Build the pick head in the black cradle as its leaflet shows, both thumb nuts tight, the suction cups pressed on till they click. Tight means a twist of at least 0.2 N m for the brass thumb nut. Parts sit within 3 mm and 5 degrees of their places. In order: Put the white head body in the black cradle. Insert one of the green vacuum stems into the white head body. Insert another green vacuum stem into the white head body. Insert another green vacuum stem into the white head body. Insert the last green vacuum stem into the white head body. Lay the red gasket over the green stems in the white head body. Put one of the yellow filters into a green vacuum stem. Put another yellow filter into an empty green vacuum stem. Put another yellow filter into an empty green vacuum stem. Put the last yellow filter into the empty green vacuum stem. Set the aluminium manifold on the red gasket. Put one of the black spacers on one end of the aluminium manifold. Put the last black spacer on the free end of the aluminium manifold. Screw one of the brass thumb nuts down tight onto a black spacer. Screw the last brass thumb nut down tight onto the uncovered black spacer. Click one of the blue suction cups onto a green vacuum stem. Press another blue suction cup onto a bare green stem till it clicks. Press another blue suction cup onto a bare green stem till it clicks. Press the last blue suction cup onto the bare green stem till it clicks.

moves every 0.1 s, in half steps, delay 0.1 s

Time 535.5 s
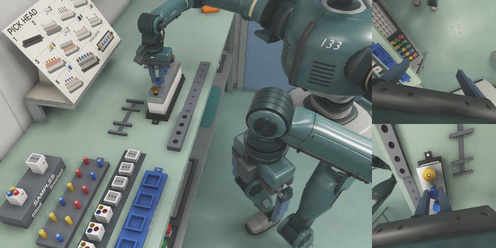C544 R466679483499600502402499522020e503628548 L529641345504600502550500413110e594610321

hold
R500502500500500500500
hold
R502496500
R502474500
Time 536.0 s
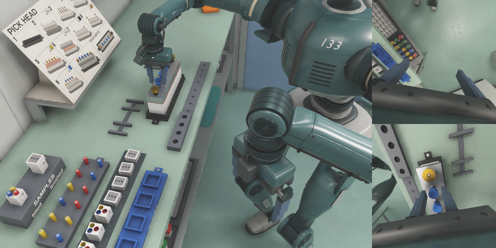C544 R466679483499600502403499522034e503628548 L529641345504600502550500413110e594610321

R504446504500500500540
R520430522500500500540
R542428544500500500537
R562440564
R573456574
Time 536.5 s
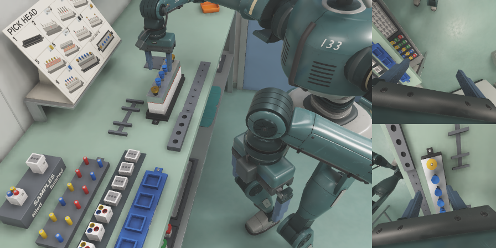C544 R470666488499600502403498522061e506623552 L529641345504600502550500413110e594610321

R573462574
R568464567
R553472549
R539482534
R518492518
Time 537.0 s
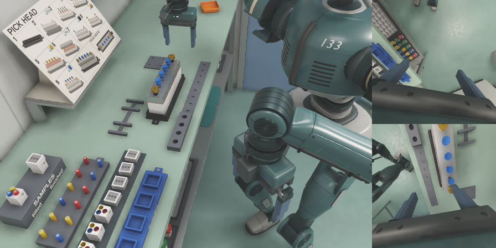C544 R488656505498600501403498522080e530610566 L529641345504600502550500413110e594610321

hold
R500502500
hold
hold
hold
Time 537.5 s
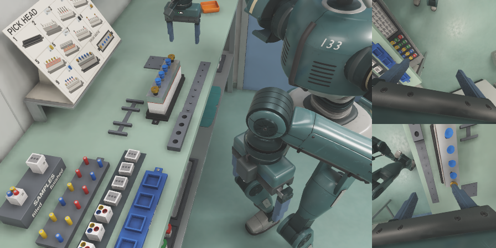C544 R490655507499600501403499522080e534609567 L529641345504600502550500413110e594610321

hold
hold
hold
hold
hold
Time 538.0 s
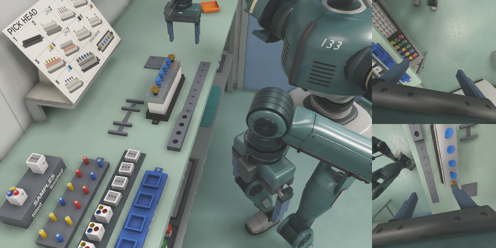C544 R490655507499600502403499522080e534609567 L529641345504600502550500413110e594610321

hold
hold
hold
hold
hold
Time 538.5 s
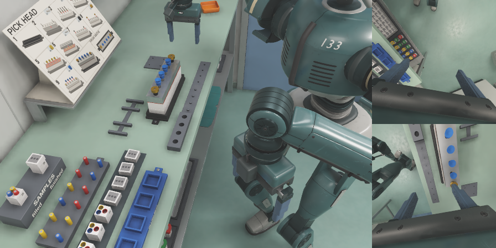C544 R490655507499600502403499522080e534609567 L529641345504600502550500413110e594610321

done
